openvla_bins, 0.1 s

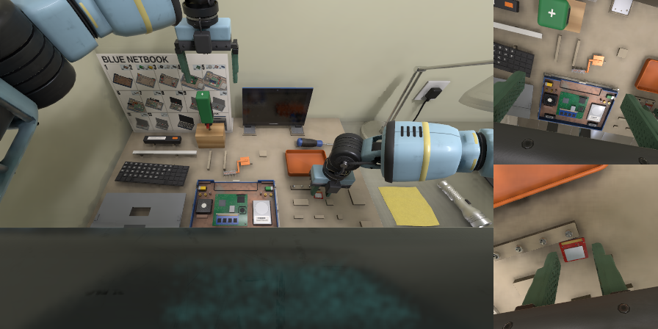R 244 91 640, 0 58 81, 100 6 -5, 38. L -90 -225 498, 0 58 81, 100 0 0, 110. Base. Head 0 54. Camera 1417, 0 -58 -81

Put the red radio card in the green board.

128 130 130 128 128 128 87 128 128 128 128 128 128 255 128 128 128 128 128
